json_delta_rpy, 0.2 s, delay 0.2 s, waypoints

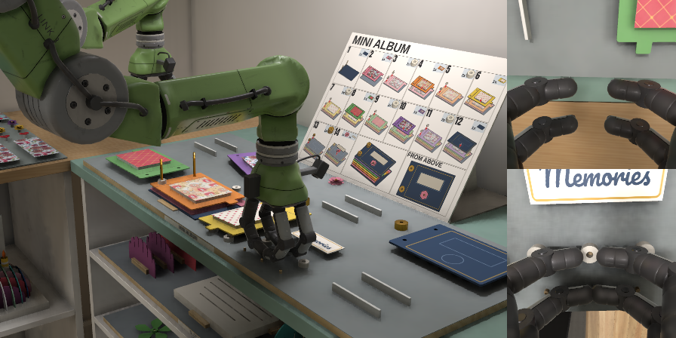R 366 -175 815, 0 0 -100, -1 -100 0, 10, tips 18 -14 131, 18 12 131, -18 6 130, -18 -5 130. L 485 422 888, 0 0 -100, -100 1 0, 23, tips 18 20 131, 18 -19 131, -18 -19 131, -18 20 131. Base. Camera -225 -936 1277, 55 77 -32, 81 -58 1

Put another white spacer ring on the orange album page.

{"right": {"position": {"x": -0.2, "y": 0.0, "z": 11.9}, "grip": 0.00, "thumb": {"thumb_x": 0.0, "thumb_y": 5.7, "thumb_z": -3.4}, "index": {"index_x": 0.0, "index_y": -7.6, "index_z": -3.8}, "middle": {"middle_x": 0.0, "middle_y": -4.6, "middle_z": -2.1}, "ring": {"ring_x": 0.0, "ring_y": 4.7, "ring_z": -2.3}}, "left": {"position": {"x": -0.1, "y": -0.1, "z": 0.1}, "rotation": {"roll": 0.2, "pitch": -0.1, "yaw": -0.4}, "thumb": {"thumb_x": 0.0, "thumb_y": 0.4, "thumb_z": -0.2}, "index": {"index_x": 0.0, "index_y": -0.4, "index_z": -0.1}, "middle": {"middle_x": 0.0, "middle_y": 0.5, "middle_z": -0.2}, "ring": {"ring_x": 0.0, "ring_y": 0.1, "ring_z": -0.1}}, "base": {"forward": 0.0, "left": 0.2, "turn_left": 0.0}}
